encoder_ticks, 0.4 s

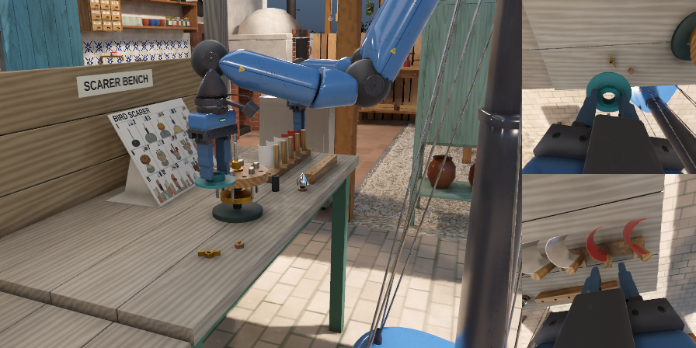R joints 40 26 65 0 -90 -28, 472 -543 135, 0 -1 -100, -20 -98 1, 34. L joints 19 20 86 0 -106 -44, 530 369 205, 0 0 -100, -42 -91 0, 40. Torso joints 838. Base. Camera 241 1270 464, 20 -94 -27, -98 -20 -2
2500,2343,2783,2045,1020,1729,34,2264,2278,3028,2049,838,1547,40,838,0,0,2048

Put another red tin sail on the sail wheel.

2501,2340,2773,2045,1033,1728,34,2263,2278,3029,2049,837,1547,29,838,0,0,2048
